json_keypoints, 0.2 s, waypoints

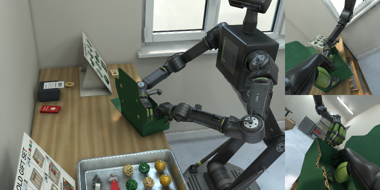R 499 39 827, 2 58 -81, 2 81 58, 36, tips 15 27 124, 21 85 125, 4 71 126, -12 72 121, -28 73 109. L 433 93 888, 11 -34 -93, -25 90 -36, 25, tips 15 -27 124, 21 -66 125, 3 -67 126, -12 -67 121, -27 -69 109. Base. Camera 806 1357 1791, -17 -85 -51, -98 19 2
{"right": {"points": [496.4, -31.0, 924.9, 498.5, 16.5, 811.3, 499.6, 61.6, 843.7], "thumb": [15.2, 27.5, 123.7], "index": [21.1, 85.2, 125.2], "middle": [3.8, 70.9, 125.9], "ring": [-12.1, 71.9, 121.2], "little": [-27.6, 73.3, 109.3]}, "left": {"points": [419.5, 134.5, 1000.3, 426.9, 113.3, 880.4, 438.3, 73.1, 896.5], "thumb": [14.8, -26.8, 124.3], "index": [20.9, -66.0, 125.3], "middle": [3.4, -67.2, 125.6], "ring": [-12.2, -67.4, 121.3], "little": [-27.4, -69.0, 109.5]}, "base": [0.0, 0.0, 0.000]}

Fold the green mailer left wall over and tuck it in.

{"right": {"points": [495.3, -31.6, 917.5, 497.3, 6.3, 797.4, 499.2, 68.6, 841.4], "thumb": [15.4, 7.9, 125.4], "index": [21.2, 87.2, 125.2], "middle": [3.8, 70.9, 125.8], "ring": [-12.1, 71.9, 121.1], "little": [-27.6, 73.2, 109.3]}, "left": {"points": [419.9, 135.6, 988.7, 426.0, 115.6, 868.5, 437.4, 75.9, 883.7], "thumb": [14.6, -26.9, 124.2], "index": [21.0, -67.2, 125.4], "middle": [4.4, -63.8, 125.4], "ring": [-12.3, -67.4, 122.1], "little": [-27.3, -68.9, 109.5]}, "base": [-0.3, 0.0, 0.000]}
